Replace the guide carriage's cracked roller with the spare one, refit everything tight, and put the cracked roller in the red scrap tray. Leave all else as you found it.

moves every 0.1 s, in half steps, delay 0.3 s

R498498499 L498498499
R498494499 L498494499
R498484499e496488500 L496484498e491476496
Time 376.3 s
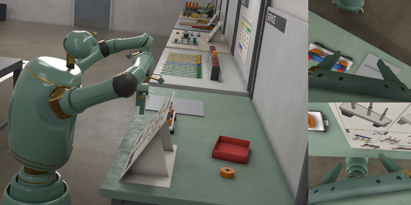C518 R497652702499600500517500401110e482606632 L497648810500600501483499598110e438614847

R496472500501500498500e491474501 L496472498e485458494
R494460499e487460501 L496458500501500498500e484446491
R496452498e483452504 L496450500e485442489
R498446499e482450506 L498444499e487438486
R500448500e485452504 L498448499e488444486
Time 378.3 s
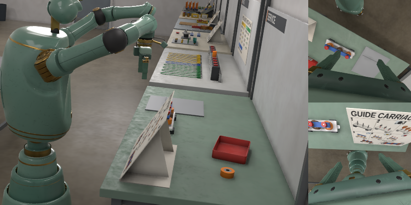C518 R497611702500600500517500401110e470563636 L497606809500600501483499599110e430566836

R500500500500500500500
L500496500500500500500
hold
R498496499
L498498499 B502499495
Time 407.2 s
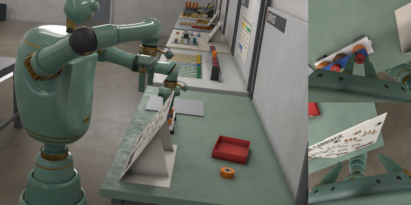C518 R501610642499600501474500403110e449561594 L532670756499600499442499418027e487622813

L501498503502390501490
L501498503500390500500
L501500503502390501500
L501498503502390501500
L500498504502388501500
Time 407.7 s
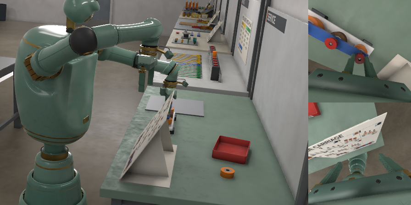C518 R502610642499600501474500403110e449561594 L531670756500600499540499408027e488618814

L500498504502390501500
L500500504502390501500
L499500502502390501500
L498500504502390501500
L498500504499390502500
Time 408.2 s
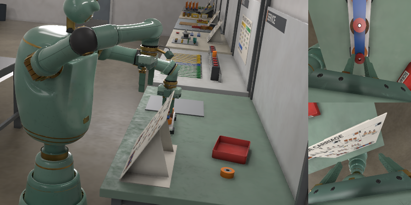C518 R502610642499600501474500403110e449561594 L532670755501600499599499488027e489614814

L498500504499390502500
L498500504499392502500
L498498504499390502500
L498498504499390502500
L498498504499390502500
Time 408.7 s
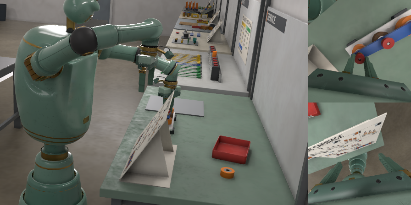C518 R502610642499600501474500403110e449561594 L532670755501600500561499579027e489611815

L499500502500390500500
L499500502502392501500
L497500501500392500500
L499500502500390500500
L499500502500390500500
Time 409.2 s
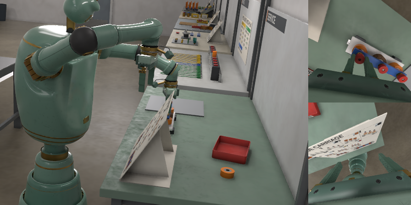C518 R502610642499600501474500403110e449561594 L533670756500600500463499593027e490609815

L499498502500398500500
L499496502500438500500
L499494502500478500500
L499494502
hold
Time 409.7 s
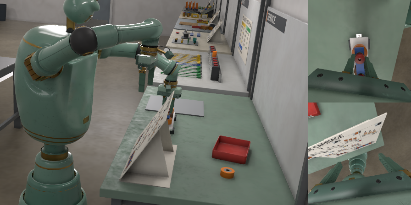C518 R502610642499600501474500403110e449561594 L532669756499600500405499530027e490606815

L500498500500502500500
hold
hold
L500494500
L500490500500504500500
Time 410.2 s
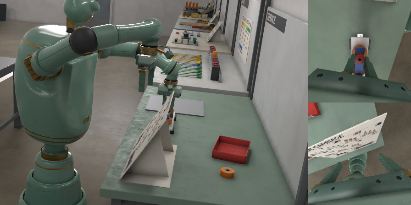C518 R502610642499600501474500403110e449561594 L533669756499600500404499528027e490606815

L498482499500524500500
L501476498500548500500
L514470493500576500500
L530472487500600500500
L549490477500610500500
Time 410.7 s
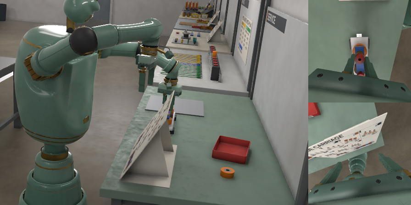C518 R502610642499600500474500403110e449561594 L533665756499600500411499546027e490605815

L565512471501610498500
L569532471501610498500
L564548473501612498500
L551562476499612497500
L541570480499612497500
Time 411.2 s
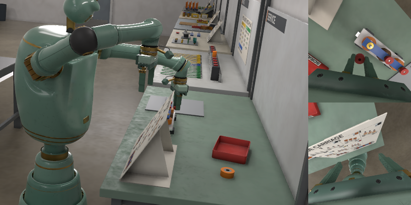C518 R502610642499600500474500403110e449561594 L547665750499600501491499600027e498610804

L530572485499612497500
L522572490499612497500
L513568495501612498500
L507560499501608498500
L502542501499586497500
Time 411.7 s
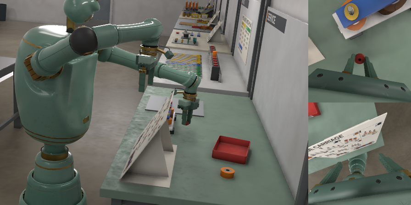C518 R502610642499600500474500403110e449561594 L557684745499600500582501557027e501623791

L499526502499562497500
L499512502501534498500
L497504501501512498500
hold
hold
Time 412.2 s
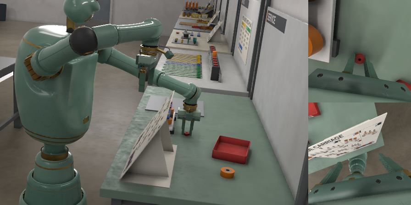C518 R502610642499600500474500403110e449561594 L558694745500600500599500490027e500629787

L500500500500500500500
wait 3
L499500502500500500517
hold
hold
L498498499
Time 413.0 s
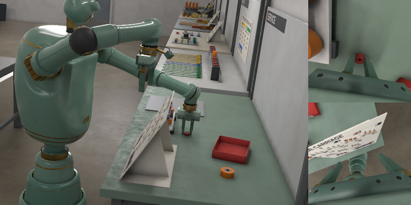C518 R502610642499600501474500403110e449561594 L558694745501600500599499488028e500629788

L498496499
L498484499500498500500
L497466501500500500500
L493438506500518500500
L488412512499542502500
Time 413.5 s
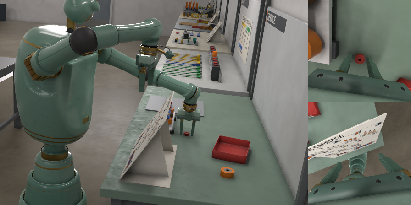C518 R502610642499600501474500403110e449561594 L558692745501600500599499489044e500628788

L477402529499572502500
L465408546500596500500
L453422565500608500500
L443440578501612503500
L435462586501612503500
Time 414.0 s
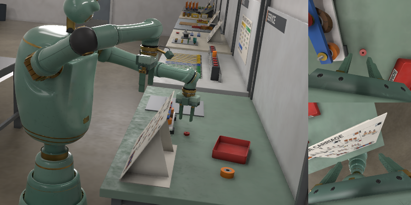C518 R502610642499600501474500403110e449561594 L553671751501600499582499442044e498619799

L432482588501612503500
L441506577501612503500
L456526557499610502500
L475536533499610502500
L490534513502608501500
